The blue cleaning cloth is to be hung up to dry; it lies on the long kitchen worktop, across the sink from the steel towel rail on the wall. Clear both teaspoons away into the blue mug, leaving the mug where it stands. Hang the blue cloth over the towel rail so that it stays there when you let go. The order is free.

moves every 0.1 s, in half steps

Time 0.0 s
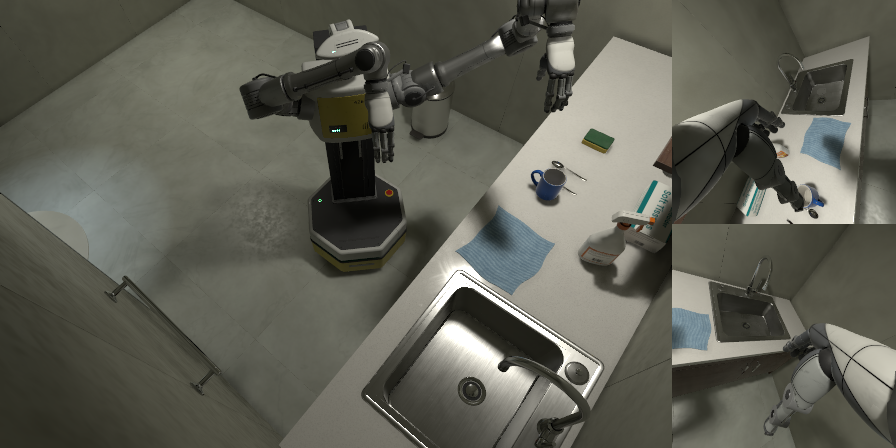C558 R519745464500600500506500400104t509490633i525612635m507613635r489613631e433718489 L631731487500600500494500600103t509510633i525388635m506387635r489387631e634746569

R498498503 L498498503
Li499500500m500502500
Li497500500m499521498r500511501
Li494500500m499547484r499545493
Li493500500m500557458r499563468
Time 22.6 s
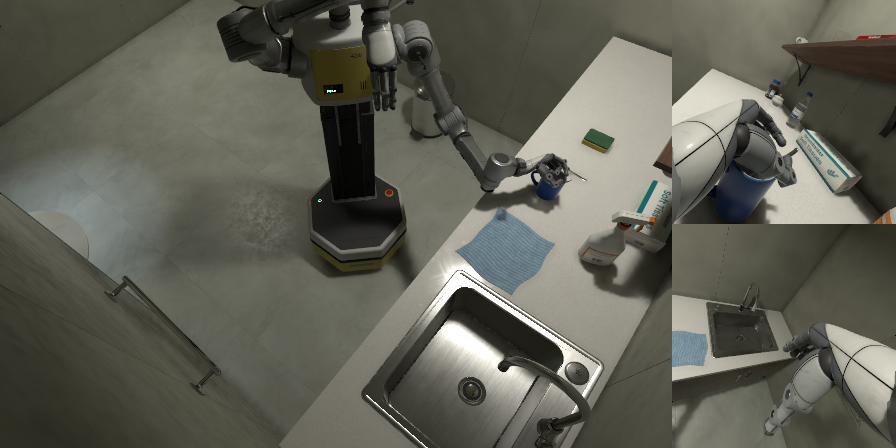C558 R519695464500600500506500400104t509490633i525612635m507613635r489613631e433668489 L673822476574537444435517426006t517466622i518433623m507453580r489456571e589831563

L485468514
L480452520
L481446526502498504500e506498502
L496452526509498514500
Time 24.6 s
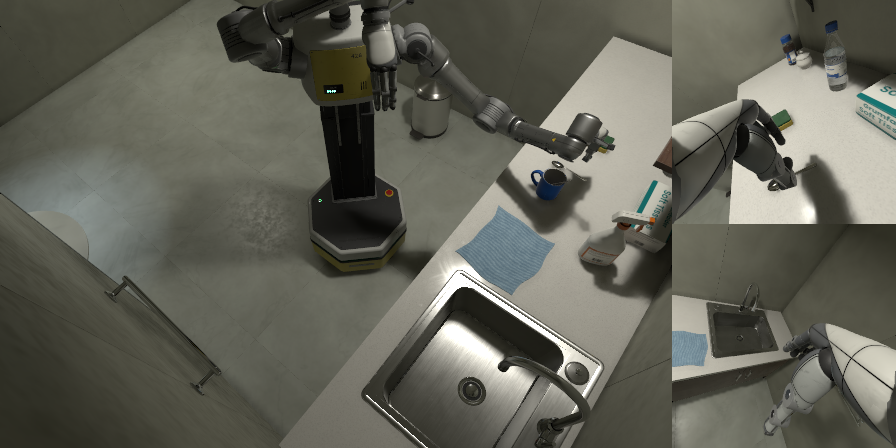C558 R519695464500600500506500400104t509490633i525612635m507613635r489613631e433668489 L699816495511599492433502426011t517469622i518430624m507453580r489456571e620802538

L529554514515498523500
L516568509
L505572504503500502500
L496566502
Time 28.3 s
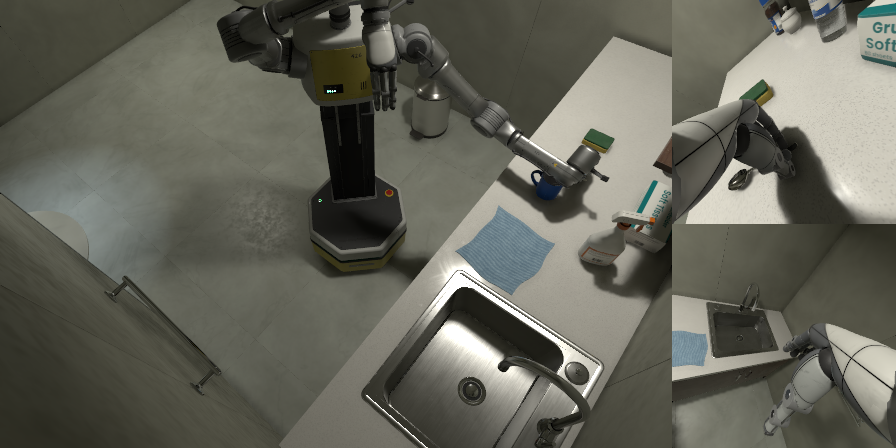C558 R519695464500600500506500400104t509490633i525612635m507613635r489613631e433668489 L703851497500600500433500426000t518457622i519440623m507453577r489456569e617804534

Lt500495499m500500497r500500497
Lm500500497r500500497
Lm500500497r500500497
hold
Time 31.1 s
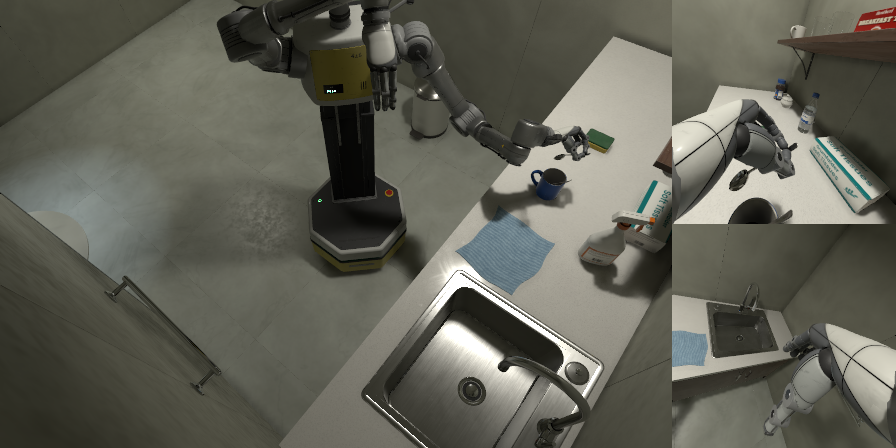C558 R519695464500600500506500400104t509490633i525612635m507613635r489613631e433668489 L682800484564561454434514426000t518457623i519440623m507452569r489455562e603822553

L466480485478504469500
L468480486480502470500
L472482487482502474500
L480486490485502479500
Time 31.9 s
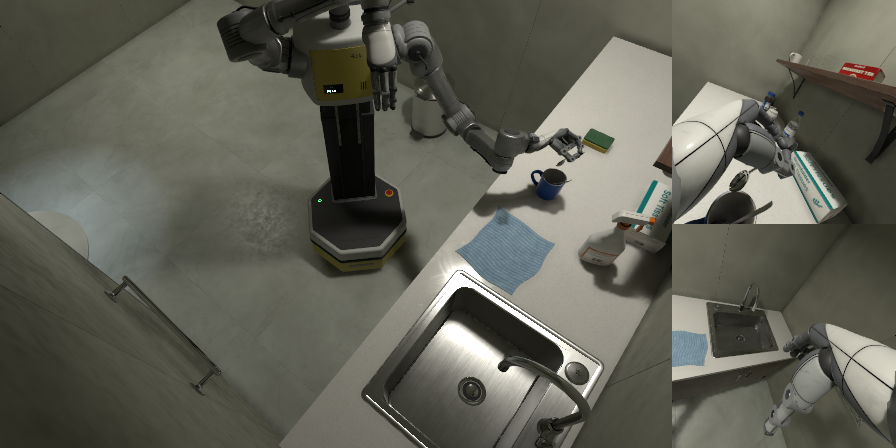C558 R519695464500600500506500400104t509490633i525612635m507613635r489613631e433668489 L676796480574537444436517425000t518457623i519440623m507452569r489455562e596827559

hold
L492506494
L484518488e494504495
L482534484e488506499
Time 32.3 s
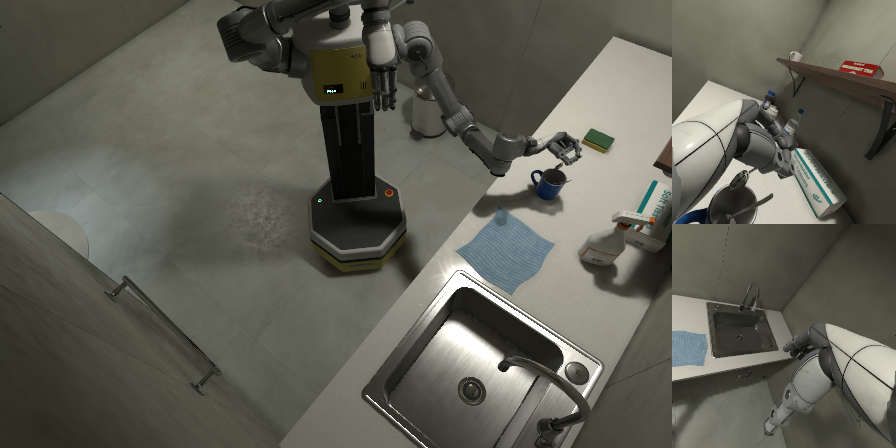C558 R519695464500600500506500400104t509490633i525612635m507613635r489613631e433668489 L674798478574537444436517425000t518457623i519440623m507452569r489455562e595827558

L483546485e484508501
L489554492e481510506
L494560498e482510511
L498558503e485508514
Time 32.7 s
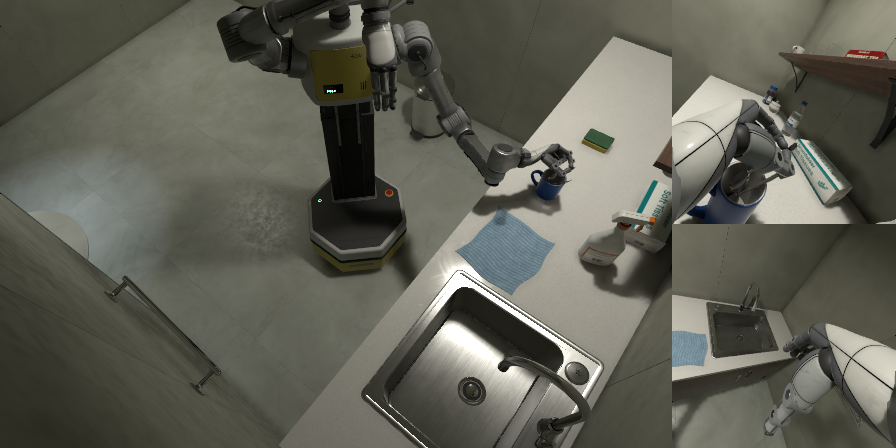C558 R519695464500600500506500400104t509490633i525612635m507613635r489613631e433668489 L673811476575537444436517425000t518457623i519440623m507452569r489455562e592829560

L498556503e488508513
L498546503
L497534500
L497524500
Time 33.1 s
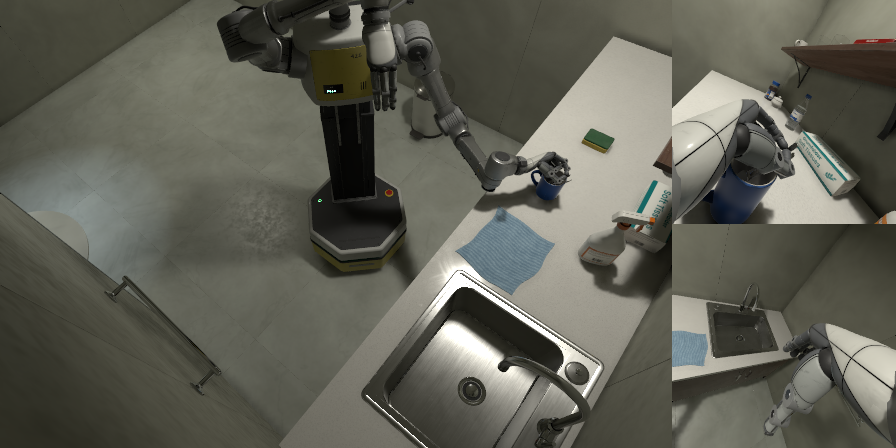C558 R519695464500600500506500400104t509490633i525612635m507613635r489613631e433668489 L673820476575537444436517425000t518457623i519440623m507452569r489455562e589831562

L496516502i500503499
L498506503t500499500i500501500
Lt500501500i500499500
hold
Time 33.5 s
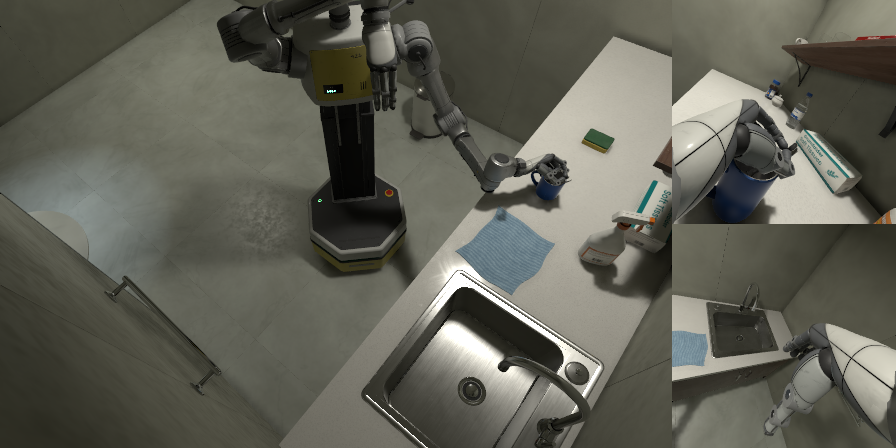C558 R519695464500600500506500400104t509490633i525612635m507613635r489613631e433668489 L673822476574537444436517425000t518457623i519439623m507452569r489455562e589831563

Lt500502500i500498500
hold
Lt499505500i499496500m500501503r500501503
Lt499507500i499494500m500500506r500501506
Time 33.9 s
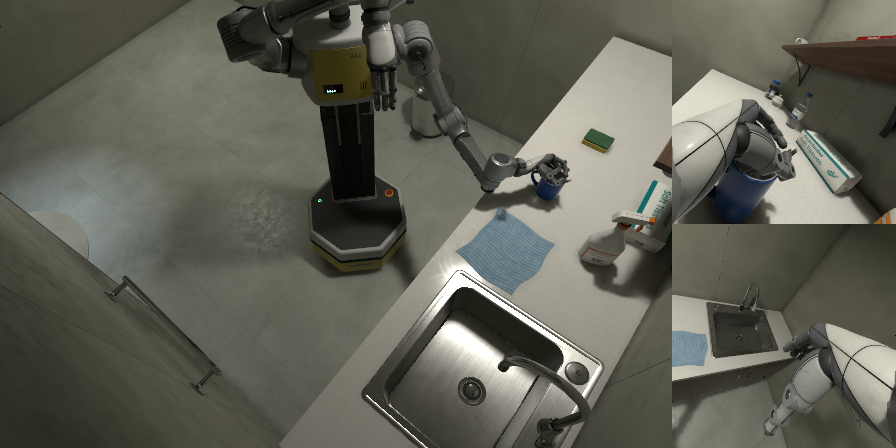C558 R519695464500600500506500400104t509490633i525612635m507613635r489613631e433668489 L673822476574537444436517425000t518461623i519436623m507453571r489455564e589831562

Lm500500507r500501506
Li500499500m499500506r500501505
Lm499500502r500501504
Li500501500m500500502
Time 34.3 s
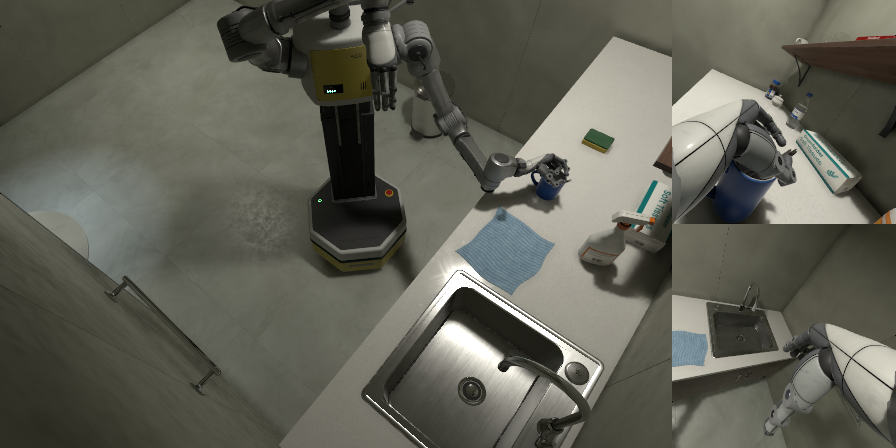C558 R519695464500600500506500400104t509490633i525612635m507613635r489613631e433668489 L673822476574537444436517425006t517465623i518433623m507453577r489457571e589831562

Lm500500502
hold
Lm500500502
R495500504500500497500t500501500i500499500m500498500r500498500 L498496503
R486504499499504492500t500504501i500498501m500499500 L491484509
R475512494497508483500t500513503i500493502m500495500r500495500 L483468513
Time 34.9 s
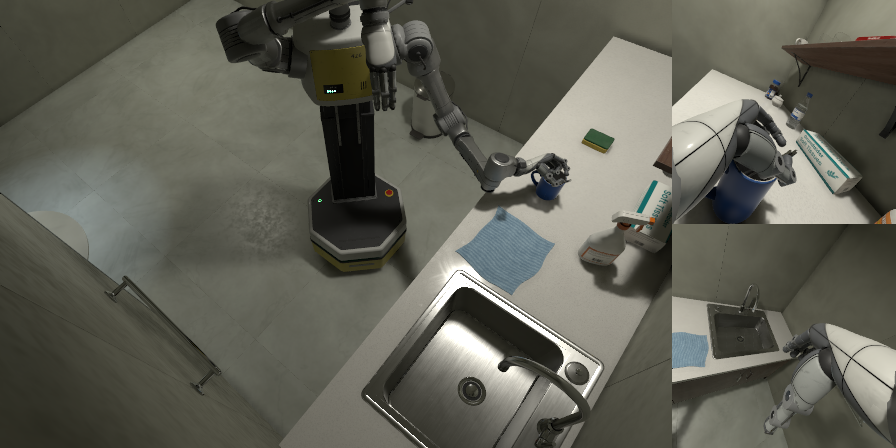C558 R518695464502600500505500400103t509492633i525611635m507611635r489611631e432668488 L673821477574537444436517425006t517465623i518433624m507453580r489457571e588831563

R461518489494512474500t501503500i500496500m500497500r500498500 L474452518500502500500
R455522487494514468500t500502499i500496499m500495500r500496500 L467442518503504500500e503498512
R452524487493514465500i500499499m500495500r500495500 L458446506510512497500e510496517
R455524487493514465500t500502500i500496500m500495500r500495500 L453456490516522495500e513494519
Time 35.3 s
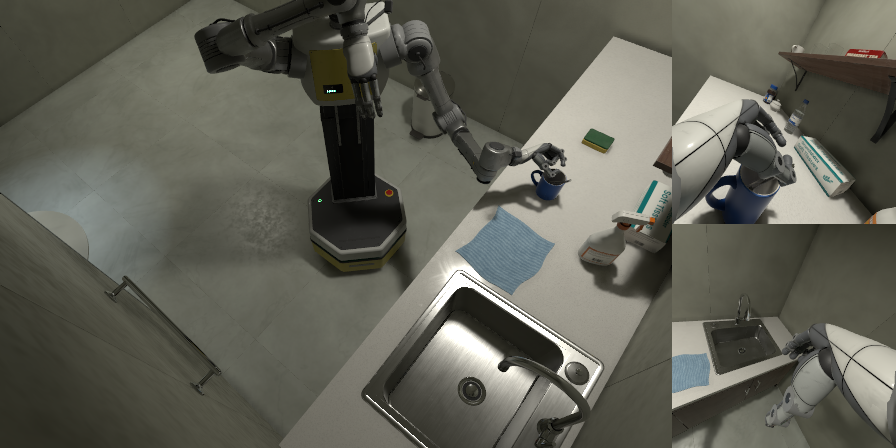C558 R511700461523597494495495400092t510497634i525605635m506606635r489606631e416673486 L666811479572538442433520429006t517465623i518433624m507453580r489457571e589831566

R456524485493514465500t501505500i500494500m500495500r500495500 L454470479521528495500e515494523
R458524486496514465500m500495500r500495500 L456480473521532495500
R457526488496514465500t501504500i500496500m500495500r500495500 L457484471522532494500
R455528487493516465500t501504500i500495500m500495500r500495500 L457484471522532494500
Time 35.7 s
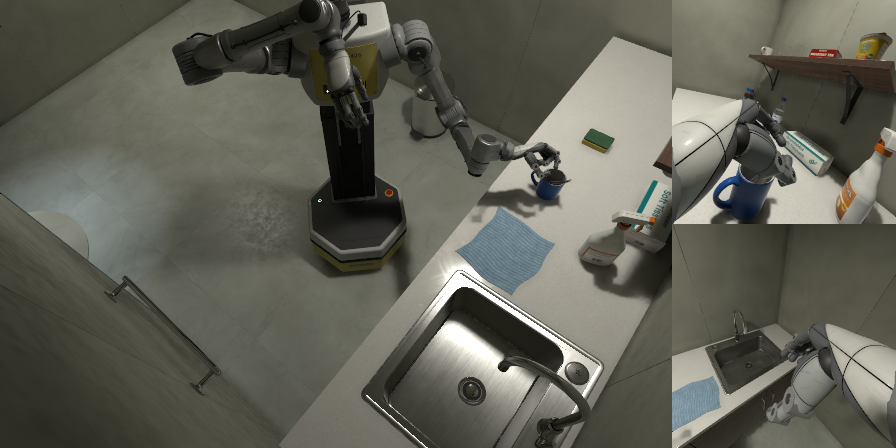C558 R504705457546588487483494402080t511502634i525599635m506599635r489600631e400681485 L657806473561545435420532449006t517465623i518433624m507453580r489457571e592829571

R455526487493516465500t501505500i500495500m500495500r500495500 L455482470521530495500
R455526487493514465500t501505500i500495500m500495500r500495500 L457484471521530495500e533484509
R455528487493514465500t501504500i500495500m500495500r500495500 L460486470522532497500
R457528488493514465500t501505500i500495500m500495500r500495500 L461488472524532495500
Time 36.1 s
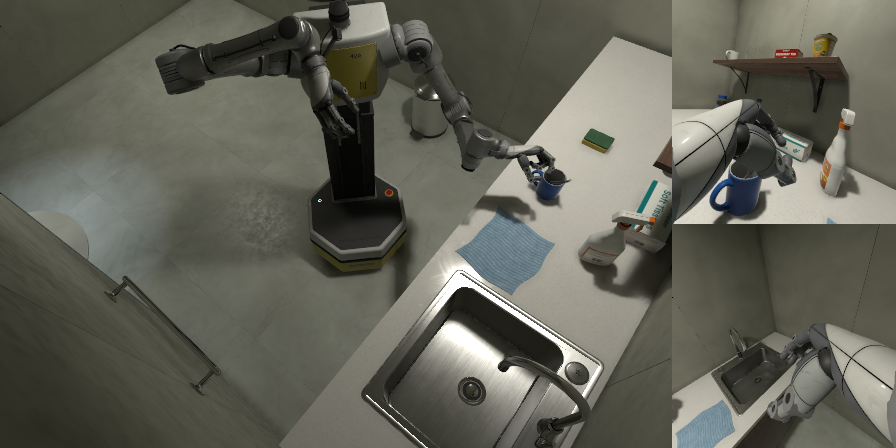C558 R495710453564573476471494404068t512508634i525592635m506593635r489593631e385690488 L647804466547554431413541473006t517465623i518433624m507453580r489457571e598826573

R458528486495516466500i500495500m500495500r500495500 L461488472521532495500
R459528488495514466500t501505500i500495500m500495500r500495500 L460492473521532495500
R465524490494512471500t501505500i500495500m500495500r500495500 L461492472522532497500e542472501
R473518493497510478500i500495500m500495500r500495500 L461492472522530497500e545468496
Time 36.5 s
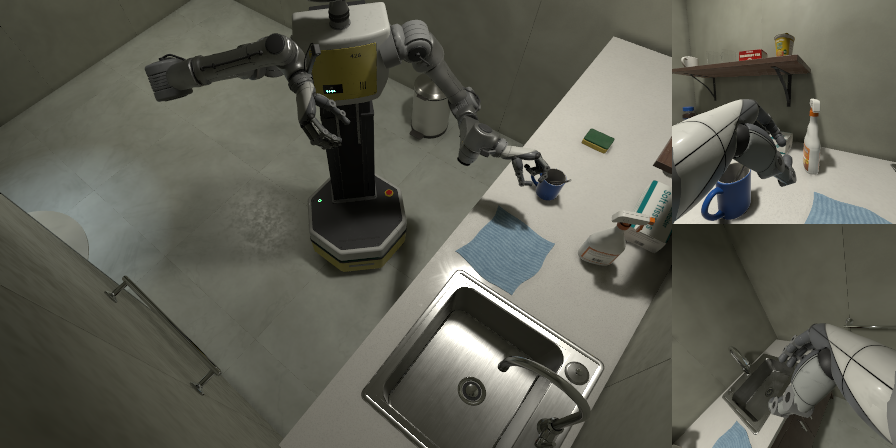C558 R488715450577554466461498408056t513514634i525586635m506587635r489587631e374698491 L639803460534564431412547500006t517465623i518433624m507453580r489457571e605822574

R486510499499506487500t501504500i500497500m500496500 L463494473521530495500
R494502501t500503500i500498500m500499500 L464496474521532495500
Rt501511499i500494499m500497499 L466496472522532497500
Rt500500501i501500500m500499500 L466498472522530497500
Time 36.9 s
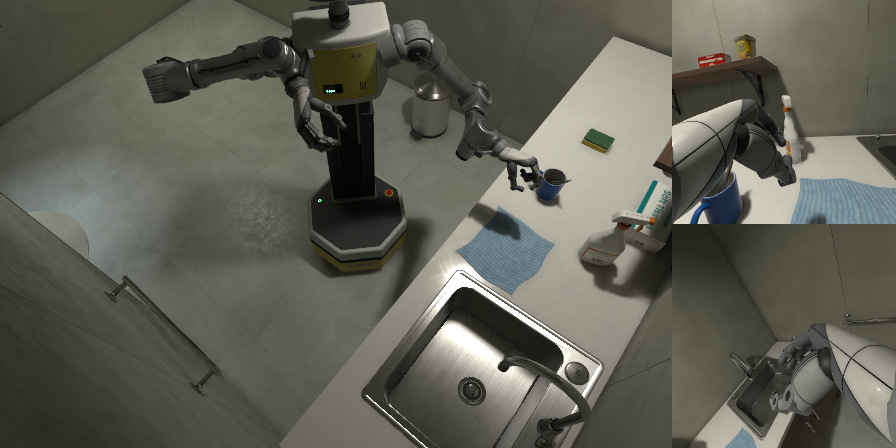C558 R486716449579550464458500409046t514520634i525581635m506583635r489584631e372700492 L631803454522574436416548527006t517465623i518433624m507453580r489457571e614815572

Rt500499500i500502500 L464498474522530497500
L464498474521532495500e546454481
Rm500501500 L466498472521532495500
L466500472522532497500
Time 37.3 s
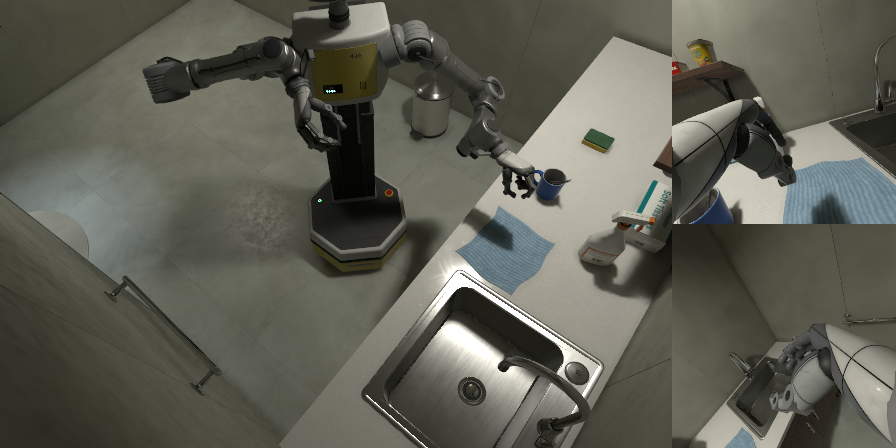C558 R486717449579550464458500409048t513519634i525583635m506582635r489584631e372700492 L623804448512583445427544552006t517465623i518433624m507453580r489457571e622806568

L466500472522530497500
L463500473524530495500
L463500473521532495500
L464500471522532497500
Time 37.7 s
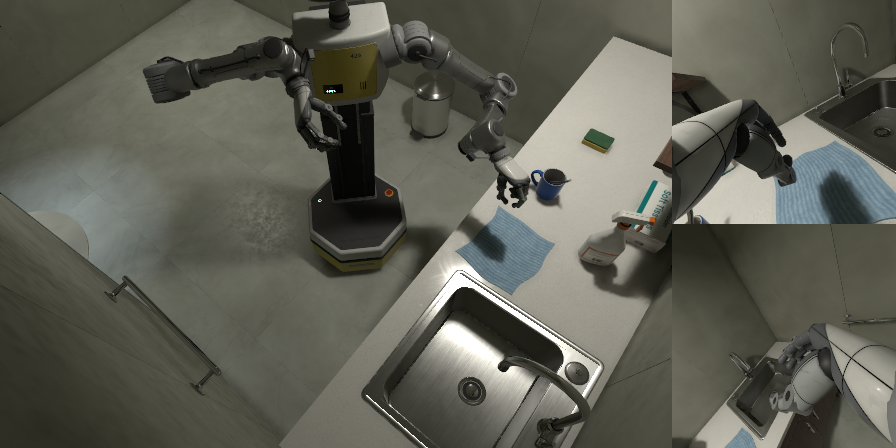C558 R487716449579550464458500409048t513519634i525583635m506583635r489584631e373700492 L615805442504591458442537573006t517465623i518433624m507453580r489457571e629797561

L466500472522530497500
L466500472522530497500
L463502473522532497500e519450450
L464500471521532495500e516450447
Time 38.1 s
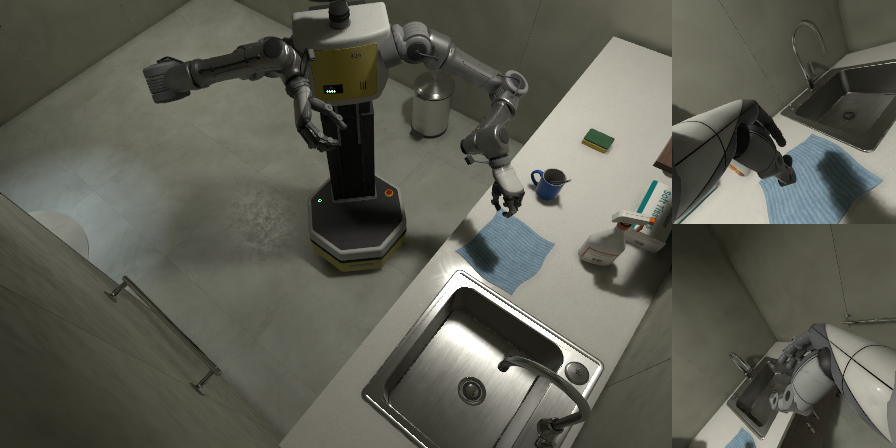C558 R487716449579550464458500409048t513519634i525583635m506583635r489584631e373700492 L608807437499596473461524589006t517465623i518433624m507453580r489457571e634787552

L464500471521530495500
L461500472522530497500
L461500472522530497500
L464500471520530497500
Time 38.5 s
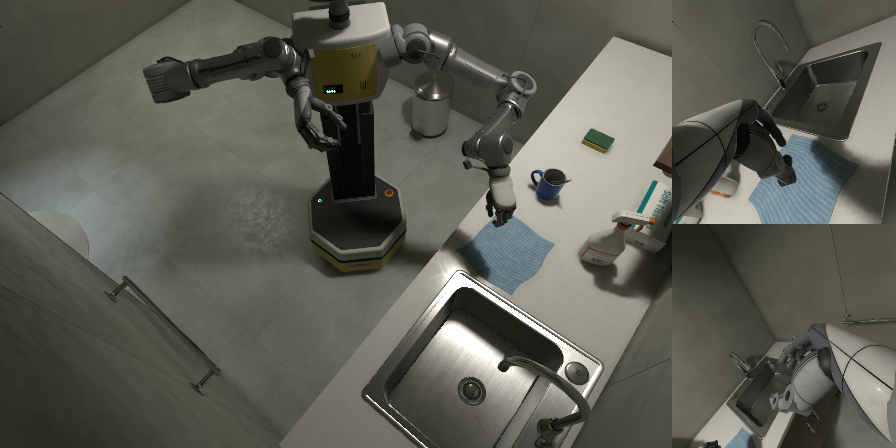C558 R487716449579550464458500409048t513519634i525583635m506583635r489584631e373700492 L600808431499599489483510598006t517465623i518433624m507453580r489457571e635779540

L468500476517526497500
L475498484514520498500
L484498491
L494498498503504500500
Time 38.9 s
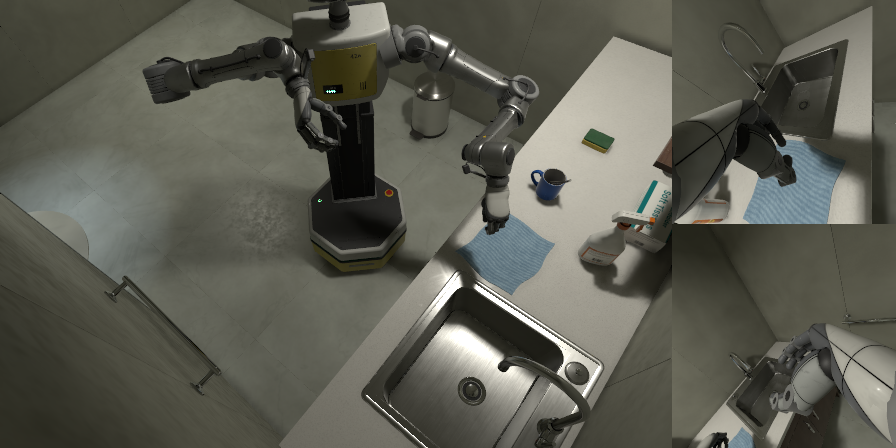C558 R486717449579550464458500409048t513519634i525583635m506583635r489584631e372700492 L595808427500600500497500600006t517465623i518433624m507453580r489457571e633775532

L498498503
hold
hold
hold
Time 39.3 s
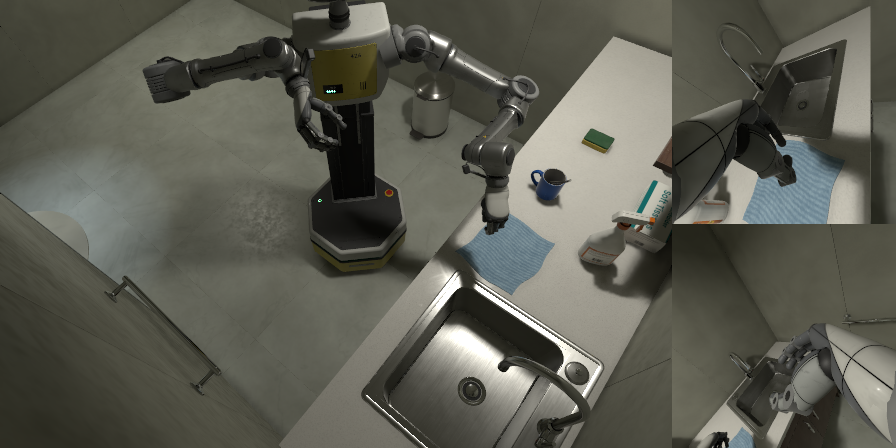C558 R486716449579550464458500409048t513519634i525583635m506583635r489584631e372700492 L595808427500600500498500600006t517465623i518433624m507453580r489457571e633775531

L500498500
R495498504
hold
hold
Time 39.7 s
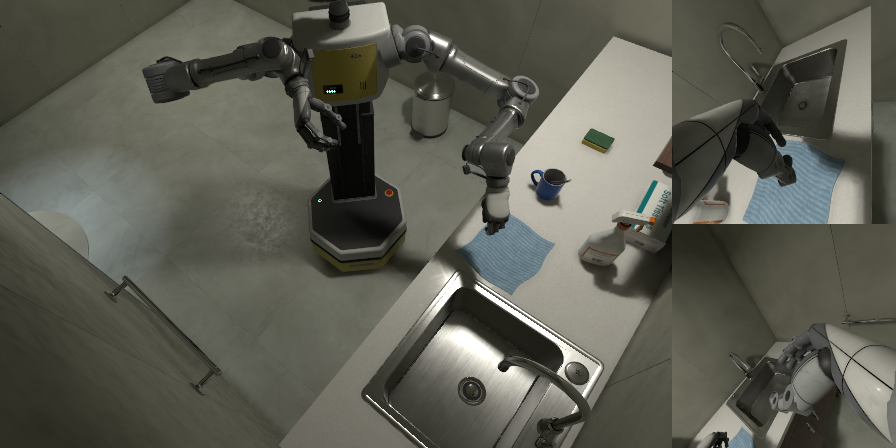C558 R486716449579550464458500409048t513519634i525583635m506583635r489584631e372700492 L596808427500600500498500600006t517465623i518433624m507453580r489457571e633775531

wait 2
Lt500501501i500498502m500500501
Lt498508506i499489508m499499512r500501505
Lt495524512i500474513m498490534r499498528
Lt493537510i504463509m498460549r498477552
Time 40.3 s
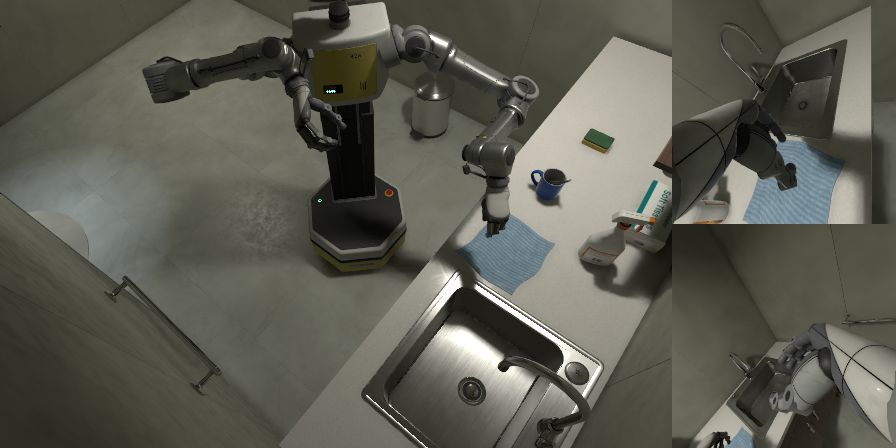C558 R486716449579550464458500409048t513519634i525583635m506583635r489584631e372700492 L596808427500600500498500600035t513481633i518412636m506449607r489458591e633775531

Lt494534503i504470502m500438539r498438551
Li506486498m502447517r501439529
Lt499509497i504495498m502472502r501457506
Lt499504499r501482498
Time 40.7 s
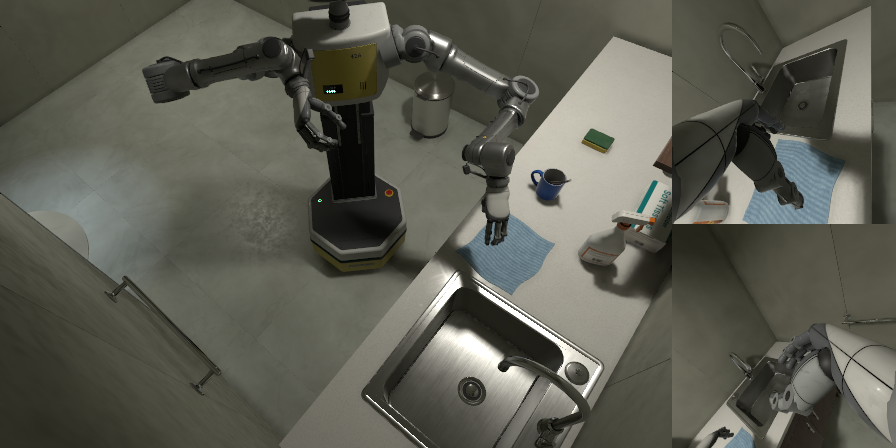C558 R486716449579550464458500409048t513519634i525583635m506583635r489584631e372700492 L596808427500600500498500600101t509509633i524393636m506389635r488391632e633775531

hold
L498506503t501494501i501498499m500505500r500504499
L498518503t502489501i500502499m500509500r500509500
L499532504t502488501i500504499m500511501r500511500
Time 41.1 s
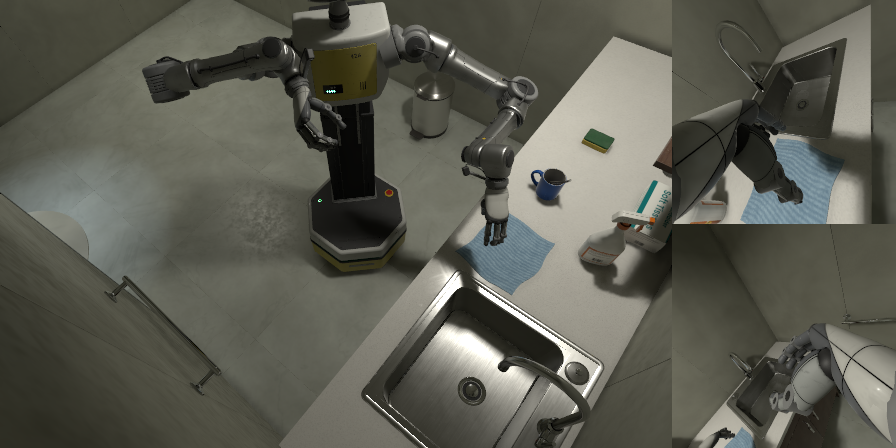C558 R486716449579550464458500409048t513519634i525583635m506583635r489584631e372700492 L595811427500600500498500600090t510501634i525395637m506395635r488395631e633776532

L499542504t502490500i500506499m500511501r500511500
L496548505t502490500i500507499m500511500r500511500
L495550506t502490500i500509500m500511500r500511500
L498550506t502490500i500510500m500511500r500510500
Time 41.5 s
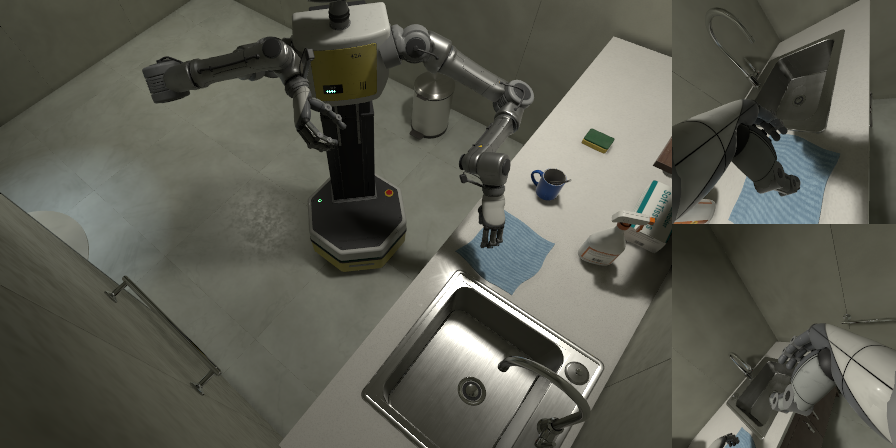C558 R486716449579550464458500409048t513519634i525583635m506583635r489584631e372700492 L595822428500600500498500600065t512489634i525405636m506409636r488409631e632782534

L496548505t501492500i500510500m500505500r500505500
L496550505t500498500i500509500m500505500r500505500
L498550506t500498500i500504500
L498550506m500502500
